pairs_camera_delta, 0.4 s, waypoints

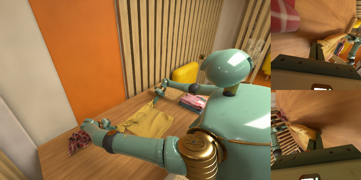R 177 111 1149, -51 86 -8, 54 39 74, 4. L -155 278 902, 60 30 74, 45 -89 0, 2. Base. Camera 1477, -6 -87 -50

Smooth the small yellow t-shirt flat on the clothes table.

R: position x=+1 y=-1 z=+0 rotation rx=+0.0 ry=+0.4 rz=+0.2 grip=+11 | L: position x=-1 y=+0 z=-1 rotation rx=+0.0 ry=+0.0 rz=+0.0 grip=+15 | base forward=+0 left=+0 turn_left=+0.0
